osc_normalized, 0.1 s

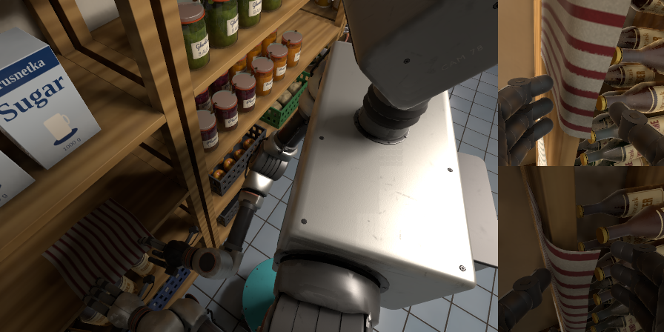R 489 116 964, 93 -2 -37, -37 5 -93, 55, tips 0 -37 145, 23 35 146, 0 35 146, -23 35 146. L 541 269 974, 92 -15 -37, -37 3 -93, 52, tips 0 36 145, 23 -34 147, 0 -34 147, -23 -34 147. Base. Camera 145 284 1798, 15 -54 -83, -95 -30 3

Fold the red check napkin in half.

[0.011, -0.001, 0.009, 0.009, -0.007, 0.001, 0.13, 0.000, 0.000, 0.000, 0.000, 0.000, 0.000, 0.000, 0.000, 0.000, 0.000, 0.000, 0.000, 0.011, -0.006, 0.010, 0.000, 0.000, 0.000, 0.12, 0.000, 0.000, 0.000, 0.000, 0.000, 0.000, 0.000, 0.000, 0.000, 0.000, 0.000, 0.000, 0.000, 0.000, 0.000]
